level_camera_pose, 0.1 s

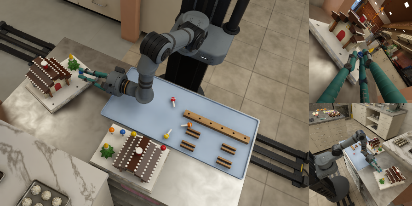R -239 930 709, -91 12 39, -10 -99 5, 22. Base. Camera 1008, 7 85 52, 100 -8 0
R440732427409512539490401505022 B500500500

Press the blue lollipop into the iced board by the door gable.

R440732427409512539490401505013
